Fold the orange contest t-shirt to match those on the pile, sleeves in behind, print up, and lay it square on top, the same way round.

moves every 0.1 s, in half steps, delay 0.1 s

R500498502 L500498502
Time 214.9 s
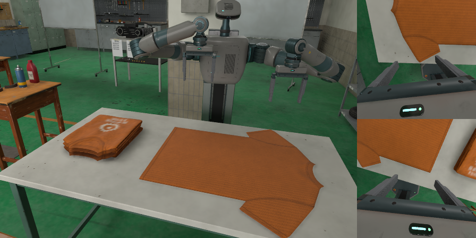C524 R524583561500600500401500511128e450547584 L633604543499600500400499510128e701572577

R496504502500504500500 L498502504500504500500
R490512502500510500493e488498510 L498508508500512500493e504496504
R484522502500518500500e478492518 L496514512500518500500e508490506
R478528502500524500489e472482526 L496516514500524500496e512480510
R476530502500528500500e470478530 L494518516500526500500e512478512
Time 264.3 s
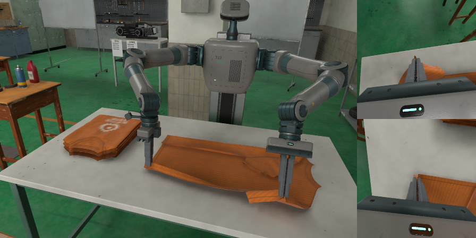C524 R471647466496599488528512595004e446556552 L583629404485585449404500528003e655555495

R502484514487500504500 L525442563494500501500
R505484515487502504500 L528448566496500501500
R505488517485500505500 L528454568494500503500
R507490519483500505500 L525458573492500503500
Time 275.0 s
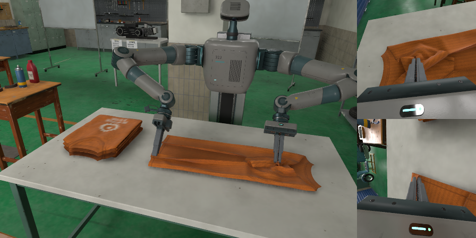C524 R475648483482576438522565573004e427559572 L605647471480572433404499528003e698569516

hold
R501498504500500500500 L501498506502500500500
R501500508502500500500 L502498512
R502500510504500499500 L503500516504500497500
R504500510 L503500518
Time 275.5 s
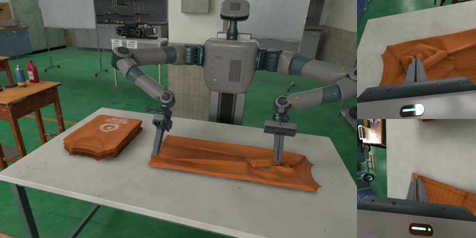C524 R475649484482577439522564574004e427559573 L605647472480572434404499528003e698569516

R504498510504500499500 L505500517504500497500
R504498510504500499514 L505500515504500499514
R503498508508500499505 L504500513508500499509
R501496506511500496500 L502498510510500498507
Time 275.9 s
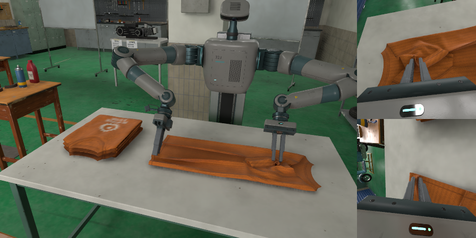C524 R476649486482579441522562576009e427558572 L606647474481574436404500528012e699569517

R501494504513500496506 L501498508511500496500
R501494506515500495515 L501498506511500496515
R503496506515500495500 L501498506511500496500
R505494507515500495500 L501494504512498498500e488480492
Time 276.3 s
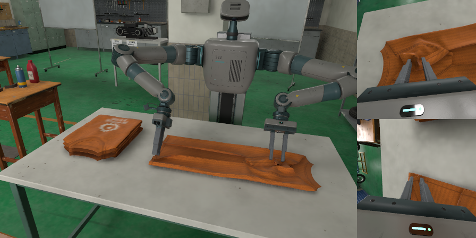C524 R476648486484584448524554581022e428554571 L606647475482579441404500528036e698567516

R510484508517500495500e514468485 L500488502516496497500
R516474511519500495500e517460483 L500480500522492498500
R520466513521500494500 L500470498526490498500
R523464514523500494500 L500466498528490497500
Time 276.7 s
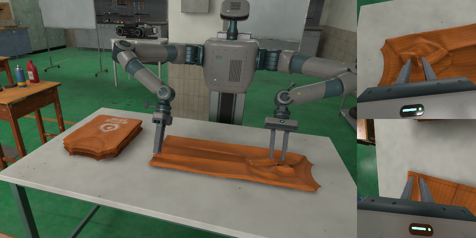C524 R478646487487589456525546585022e430550570 L607645475485584448403498525036e697563515

R523464514523500494500 L498466500530490497500
R525466514525500492500 L498468498530490497500
R541474501523500492500 L496476489528488497500
R563484487523500492494 L494486477528486495500
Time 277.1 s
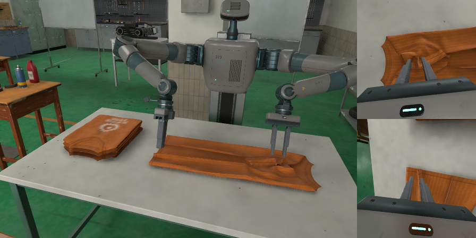C524 R482640489491595470527532591022e434543566 L606640474489593464402496518036e694555513

R578494472521500494500 L493496469526484496500
R588498467523500494500e579500419 L490500465526484496500
R588500467521500494500 L490500465526484496500
R588498467521500494495 L488496468526484496500
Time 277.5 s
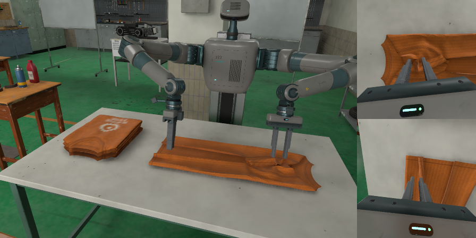C524 R496639484494598483528518594016e445543554 L605640469495597478400496508036e687553508

R584498469521500494500 L490496467525484494500e440490468
R584496467521500494500 L486496468525484494500
R584496467521500492500 L488498468525484494500
R585496465521500492497 L489498469526484496500
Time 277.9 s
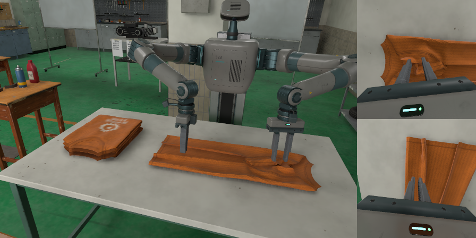C524 R510639478497600495528505596011e459546543 L603639463499600493400499499036e678551504

R586494467521500492500 L489498469526484496500
R584496469519500495500 L489496471524484496500
R559496480513500496500 L490496479518490497500
R533498492
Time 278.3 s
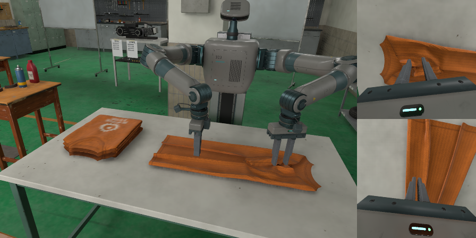C524 R524639472501600507528493596007e474550535 L601639458502600507401502490036e669553500

hold
R501496504
hold
hold
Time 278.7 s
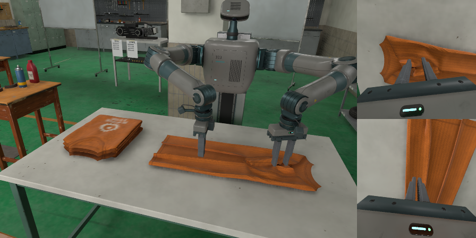C524 R525638472502600508528492596007e475551534 L601639457502600508401503490036e668553499

hold
hold
R496498501
hold
L498496502
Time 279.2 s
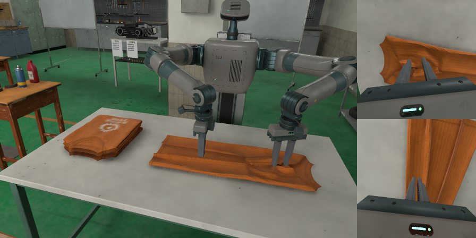C524 R525638472502600508528492596007e475551534 L601639457502600508401503490036e668553499

R498500502
hold
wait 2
R497512505502500500500 L521500502496506501500
R495528505504500499500 L543502503494512501496
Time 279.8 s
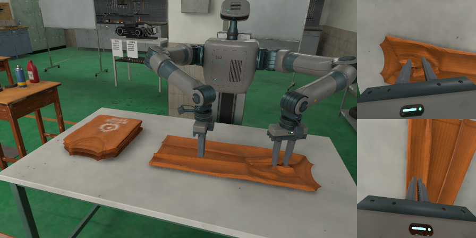C524 R525639472502600508528492596007e475551534 L601639457502600508401503490036e668553499

R491540508506500499500 L561506500492518503500
R489542508506500499500 L565508499494520503500
R485538509506500499500 L558512496494522503500e542504519
R482534511506500497500 L548514498494522501496e535508516
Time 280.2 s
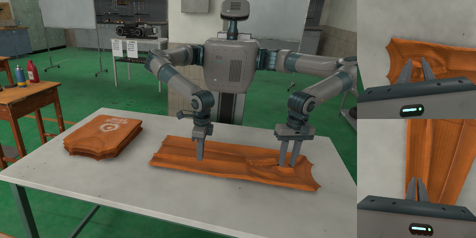C524 R524645472502599511528489595007e476556533 L611640457501600504400501500032e678554503

R480528512506500497500 L534514496492522501500e527506514
R478520512506500497500e500518498 L524514498492520501500
R476514512506500499500 L514520500494518503500
R472508513506500499500 L510524500498516500500
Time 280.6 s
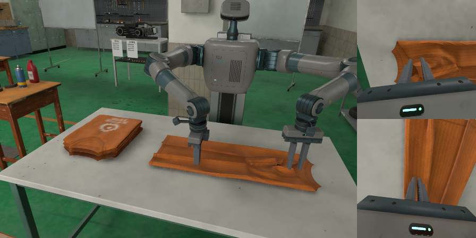C524 R520650474504599515528485595007e474559534 L616643456500600500401500512028e682555506

R464504516 L506530499500514500500
R457504520 L502534498500514500500
R447500523502500500500 L502532498500514500500
R444498526 L502528498498512500500
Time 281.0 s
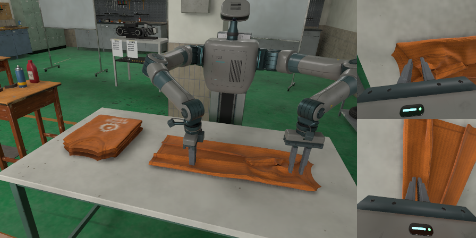C524 R514651476504598517528482594007e470559536 L618649455500600500402499521028e682558506

R438498529504500499500 L500520498498510500500
R438498531 L499512496500508500500
R436498531 L497504492500506500500
R436498531502500500500 L496500489
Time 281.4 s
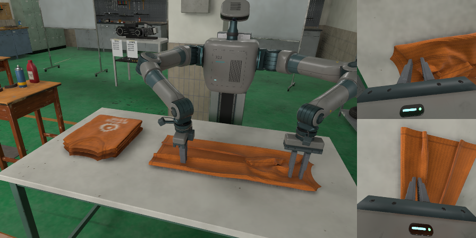C524 R505651480504598519528481594007e461559540 L618652454499600500404499526028e682560505

R439498533 L496498487
R439498533502500500500 L495498483
R439496535 L493498481
R439496537 L492500477
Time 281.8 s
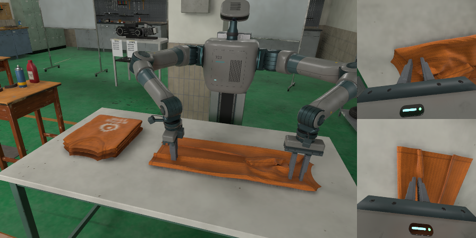C524 R494651485504598519528480594007e453558546 L617653451499600500404499527028e680560504

R440496539e457494534 L492500477
R438496539e459492533 L494500479
R442498539 L495498481
R446500538500500500497 L493496483
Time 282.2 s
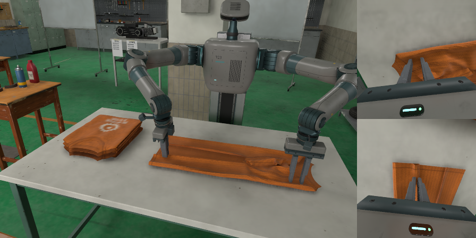C524 R484651491504598519528480594007e445557552 L616653447499600500404499527028e677561503

R454500536 L493496485
R461500535500500500506 L496496489
R471498533498500500500 L499496492
R481494532496500501500 L500492498500496500500
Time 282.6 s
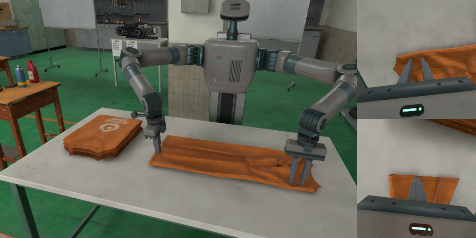C524 R477651497505598519528480594006e439556558 L615653445499600500404499527028e675561502

R487486531492500501500 L498484502500494500500
R491476530490500504500 L496474503500492500500
R493464530489500504500 L496464503498492500500
R497456529487500504500 L496456503498492500500
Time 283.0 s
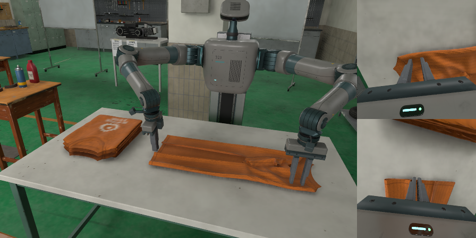C524 R474649502503599515528485595006e434553564 L615650444499600500403499524028e675560502

R499448529487500504500 L497452505500492500500e494472499
R503450530488500502500e480466534 L496452503500492500500e491474497
R504462522492500501500 L496462503
hold
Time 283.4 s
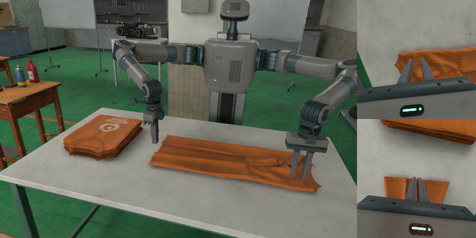C524 R474641506501600507528493596006e430547571 L614643445499600500402499520028e675556502

hold
hold
hold
hold
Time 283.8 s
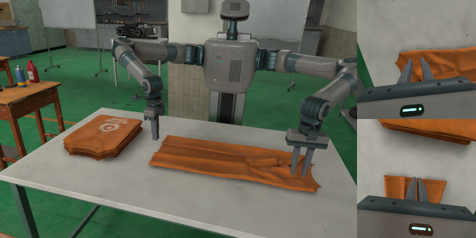C524 R474640507501600506528494596006e429547571 L614641445499600500402499519028e675555502

R501496504
hold
hold
hold
L487498517504494497504
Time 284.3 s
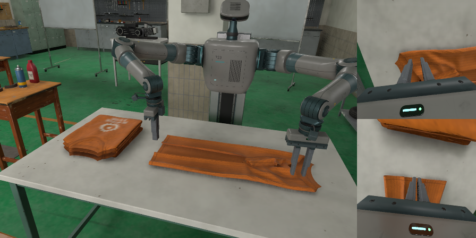C524 R474639507501600506528493596006e429546571 L614641445499600500402499519028e675555502

L473496531510488496507
L461498543511482494500
L459500546513480494500
R500498502 L465502545513480494500
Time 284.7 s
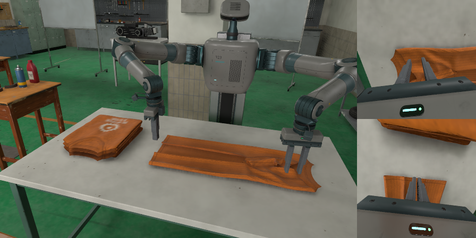C524 R474639507501600506528493596006e429546571 L609641450502600505401501511035e671555500

L471502542513482496505
L476504537513484496500
L479508532511486496500
L483518529511488496500
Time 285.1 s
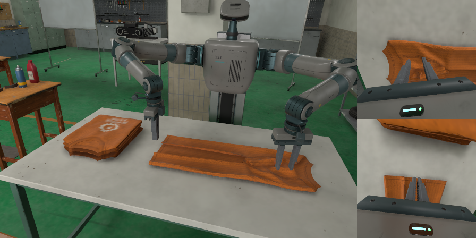C524 R475639507501600506528493596006e429546571 L604642456504599513400504501040e667556499

L484530527511490496500
L488536524511490496500e470522489
L492536524511492496500e470522489
L494526523510494496500e479514494
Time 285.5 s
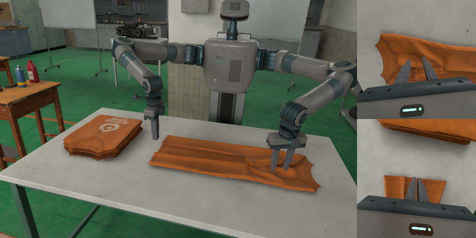C524 R475639507501600506528493596006e429546571 L602648460505598520400506495040e663559497

R500498502 L497516529506496497500
L498506535
L501502540502498500500
L504500548
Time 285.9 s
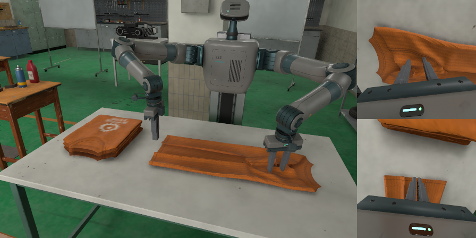C524 R474639507501600506528493596006e429546571 L601650465506597522400508494040e663559497

L505500552
L506498556
L508498556
L508500556
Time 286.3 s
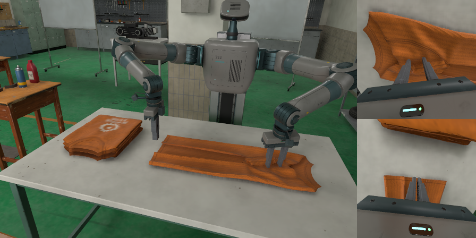C524 R474639507501600506528493596006e429546571 L602650474506597523401508494040e668559499

L506500558498502500500e522496508
L507500562e524492510
L505498566498504500500e524494510
L505498566e524498510
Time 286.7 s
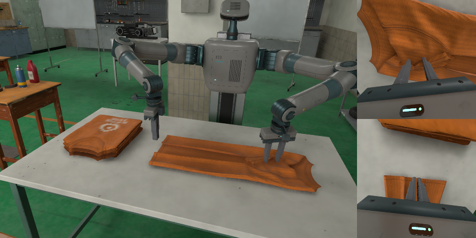C524 R474639507501600507528493596006e429546571 L603651484506598521400508495040e673558501

L503498566498502502500e520500509
L500500561498502502500e516496507
L500500557498504502500e513500506
L494496548496506503500e507498503
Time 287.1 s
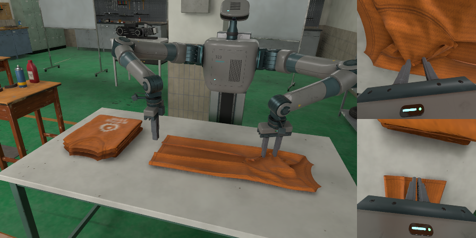C524 R475639507501600507528493596006e429546571 L604651494506598520400507496040e677557503

L489488541494510503500
L486474535491514506500
L483460531489516506500
L478442526489518506500
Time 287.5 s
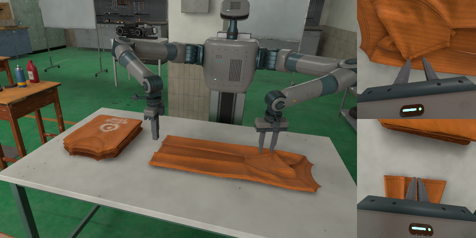C524 R474639507501600507528493596006e429546571 L601648500504599515400504503040e678555503

L477434520489516506500
L482448513
L489472508496506503500
hold
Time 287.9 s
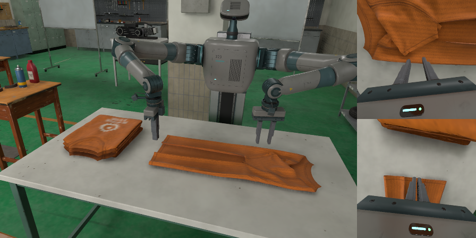C524 R474639507501600506528493596006e429546571 L598639502503600510400502510040e678551504

hold
L500498502
hold
R501498506500498500500 L495496497
R504496513498494500500 L488494488498500500500
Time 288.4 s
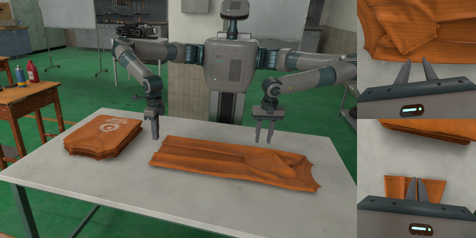C524 R475639507501600507528493596006e429546571 L598639502502599510401501510040e678551504

R505494519498488500504 L478492477496502501500
R508492525498484500500 L469492473
R509492527498482500500 L462490470494502501500
R511492531498480500500 L456490469494502503500e459492485
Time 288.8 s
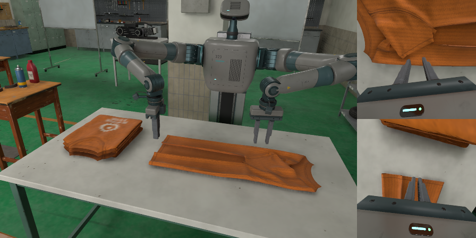C524 R476638511500600505520495598009e428545573 L593638498502600508401501511040e673550502

R511492531498480500506 L451490466494504503500e455492484
R512492532498478500500 L449490464494504503500e448494483
R512490532498476498500 L443490463494504501500e446496481
R510492535498476498500 L441492464492502501500e442494482
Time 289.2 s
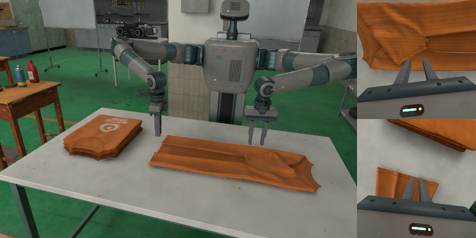C524 R477637516500600504508496600015e426545576 L585636492501600505401500513040e666549499

R510492535498474498506 L437492464492502501500
R508494535498472500500 L433490463492504503500
R510494535498472500503 L427490466492504503500
R510494533498470500500 L423492467492504503500
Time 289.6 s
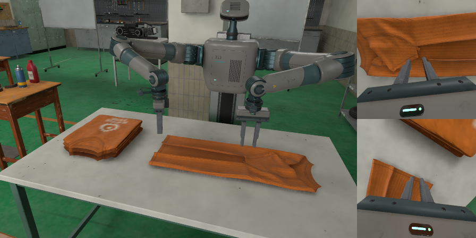C524 R479637521499600502492498600024e424545580 L574635485500600501401500515040e655548496

R512494532496470501504 L418494470490504504500
R509496531496468501500 L414496470490504504500
R509498529496468501504 L406498476490504504500
R511498527498466500500 L399498479490506502500e403502492
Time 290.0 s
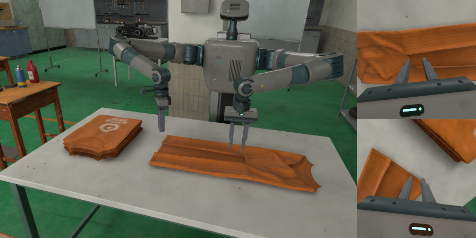C524 R480636526499600500474500597032e422545583 L559635480499600497402499517040e642549494

R512498524498464500504 L389500483490506502504e392500496
R514500522498464500500e497498505 L380500484490506502500
R516500520496462501503e502496500 L372502488490506504500
R519502517496462503500 L363504493490506504500
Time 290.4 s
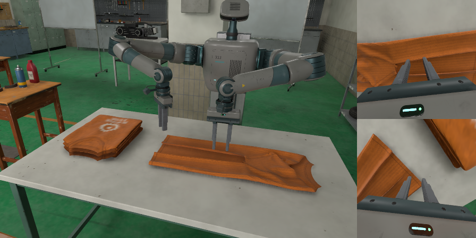C524 R482636530499600498455501589039e422545585 L540635477498600492402500521044e623549494

R523502516496462503504 L361506494490506504500
R529502513496462503500 L361506494490506504500
R528502509496462503500 L367506497489506504500
R528502507496462503500 L379506503489506504500e380522535
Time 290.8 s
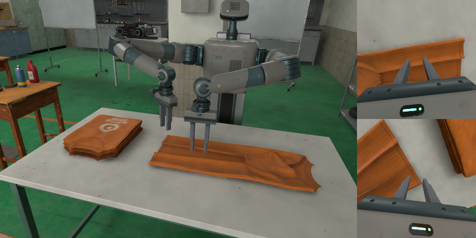C524 R485637532498600495436502577043e422545583 L517637476497599488403500524044e601553497

R525504506496464503500 L392504507489506504500e393518537
R523504506496464503500 L406504508490506504500e407516536
R521506504496466503507 L419506510492504503506e419516536
R518506501498470502500 L431508510
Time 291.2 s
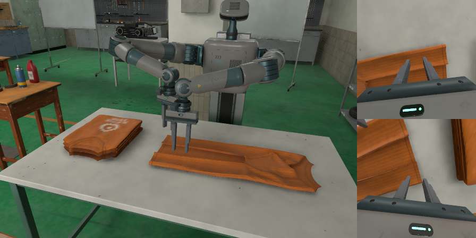C524 R489638533498600493422503562048e423545581 L499638477495598483404500527050e585555503

R516508499498472502500 L439508513
R514508500498474502500 L445508512496500503500
R514510500498476502500 L451510510
R512510500498478502500 L459514509
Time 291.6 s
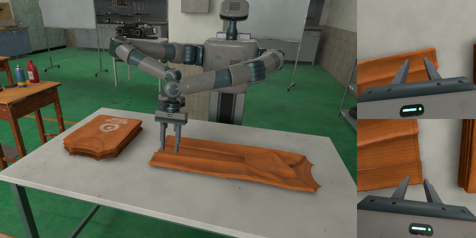C524 R491640532498600492413502549050e424546579 L489640478494598482404500527050e575558509

R510512500498478502500 L463514510498500500500
R510510500498480502500 L469514509498500500500
R510510500498480502500 L471512509
R508510499498482502500 L477512508
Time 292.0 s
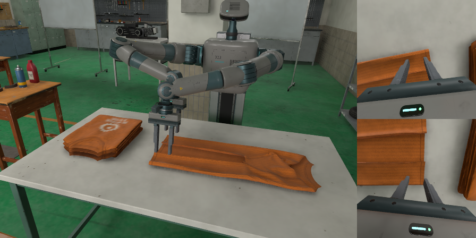C524 R492642532497600491407501538050e425547577 L483642480494598481404500527050e568561513

R508510499498484502500e508500488 L481512507
R508508499498486502500e505500491 L485510507498500500500
R508506501498488502500 L489508504
hold
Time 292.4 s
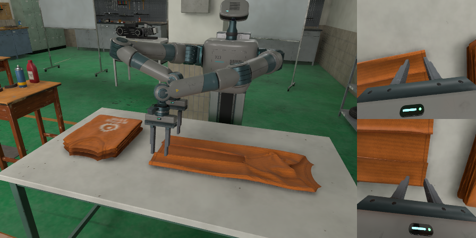C524 R493644532497599490404500530050e426547576 L480645481494598480404500527050e564563516

hold
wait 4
R502498500 L504496501
R504498499 L506496501
hold
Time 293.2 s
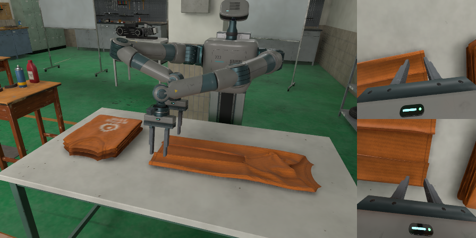C524 R493644532497599489404500528050e426547576 L479645481494598480404500527050e564564516

hold
hold
hold
R500504502 L502504502
R500510502 L502510502
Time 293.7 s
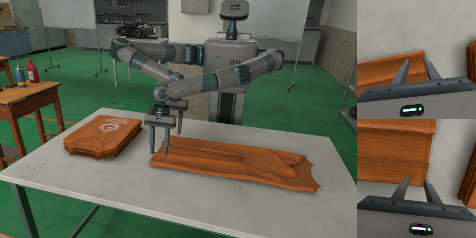C524 R494644532497599489404500528050e426547575 L480645480494598480404500527050e564564516

R502518502 L502518502500500502500
R502522500 L502522500
R504526501 L504524499
R504526501 L502524500
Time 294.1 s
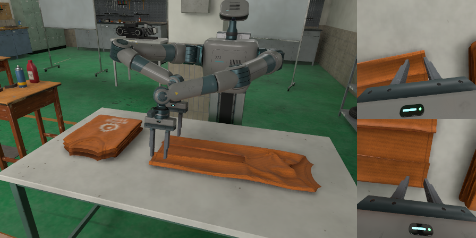C524 R493648532497599490404500528050e427550575 L480649480494598480404499527050e564566516

R504528501 L502524502
R502526500500500498500 L500524502
R502524502 L502520500498500502500
R502520500 L500516498
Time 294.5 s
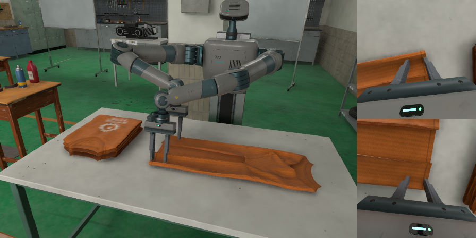C524 R494653531498599490404501528050e427553574 L479653480494598480404499527050e564569517

R502512502
R502506502 L502504502
hold
hold
